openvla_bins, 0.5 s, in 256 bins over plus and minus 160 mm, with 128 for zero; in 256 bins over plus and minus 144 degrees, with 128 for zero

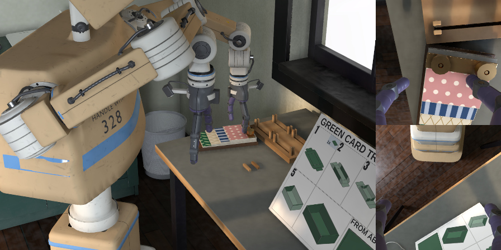R 32 38 1436, 2 89 46, 26 -45 85, 126, tips 0 -74 146, 0 74 147. L 167 -8 2090, 2 88 47, 38 43 -82, 80, tips 0 47 147, 0 -49 148. Base. Camera 1015, -2 -89 -46

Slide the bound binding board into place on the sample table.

128 128 128 128 128 128 255 128 128 128 128 128 128 128 128 128 128 128 128 255 128 139 127 128 121 128 128 128 128
